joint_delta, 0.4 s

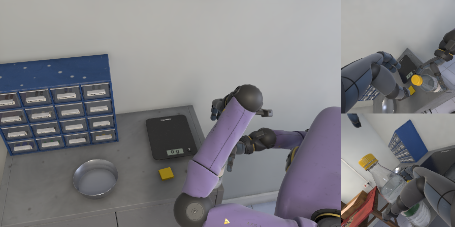R joints 31 19 -47 123 -160 41 -82, 444 61 113, 1 98 -18, 100 -1 -1, 83, tips 17 -11 104, 26 92 107, 7 92 107. L joints 101 25 -56 114 76 -100 34, 446 66 285, 12 14 -98, -71 70 1, 55, tips 17 -5 105, 26 -76 107, 7 -76 107. Torso joints 320. Camera 179 756 997, 40 -62 -68, -83 -55 2

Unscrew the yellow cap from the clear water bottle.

R499496499498498501500496t500504501i500495500m500495500 L500500500500500500500501t500500501i500500500m500500500
